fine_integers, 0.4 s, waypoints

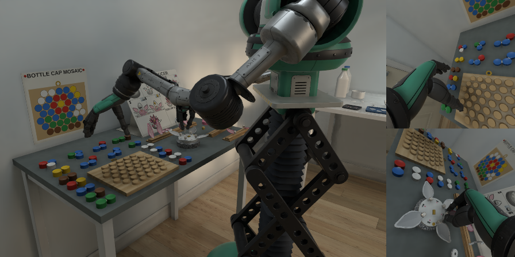R 314 -321 73, 7 -3 -100, 93 37 5, 0, tips 15 34 125, 17 56 127, 7 44 67, -10 41 60, -21 40 54. L 549 14 166, 0 0 -100, -100 0 0, 96, tips 15 12 123, 21 -106 124, 4 -106 125, -13 -107 122, -28 -104 102. Base. Camera 279 882 476, 0 -95 -32, -100 0 1
31437,-32109,7260,17265,25369,233,46,1482,3441,12481,1650,5616,12662,658,4357,6741,-970,4141,5981,-2126,4003,5408,54942,1424,16582,22200,-22197,-39,9600,1511,1200,12309,2107,-10568,12422,401,-10623,12529,-1250,-10687,12155,-2812,-10440,10220,0,0,0

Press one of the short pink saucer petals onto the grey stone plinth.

31557,-32160,6773,17095,25942,520,28,1682,4441,12181,1750,4516,12362,658,4457,6541,-969,4239,5768,-2126,4103,5308,54932,1428,16591,22226,-22197,-18,9600,1511,1200,12309,2107,-10568,12422,401,-10623,12529,-1250,-10687,12155,-2812,-10440,10220,14,4,-2
